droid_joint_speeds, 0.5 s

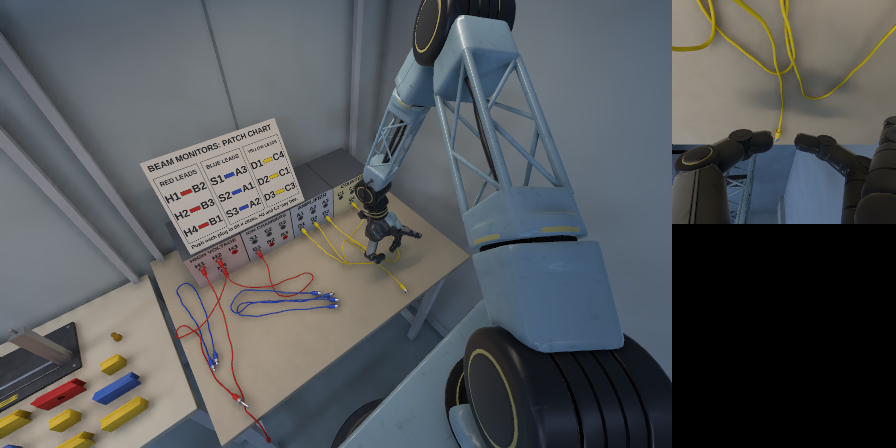R joints 37 62 10 106 136 -32 -78, 505 -312 101, -29 -9 -95, -1 -100 9, 25, tips 0 -25 158, 30 125 157, 0 23 160, -30 125 157. Torso joints 817. Camera 142 217 952, 51 -42 -75, -64 -77 0

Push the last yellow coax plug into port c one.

[0.08, -0.06, -0.04, 0.19, -0.01, 0.06, 0.09, 0.84, 0.000, 0.000, 0.000, 0.000, 0.000, 0.000, 0.000, 0.000, 0.000, 0.000, 0.000, 0.000, 0.000]
